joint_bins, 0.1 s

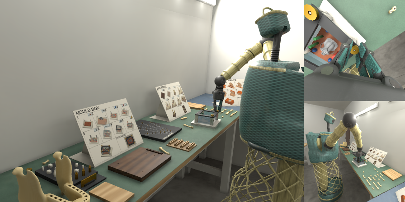R joints 148 48 13 134 -79 -48 106, 518 -321 967, 0 0 -100, -75 -66 0, 20. Torso joints 686. Base. Camera -397 1608 1487, 62 -75 -22, -76 -65 4

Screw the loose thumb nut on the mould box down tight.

128 128 128 128 128 128 129 101 128 128 128 128
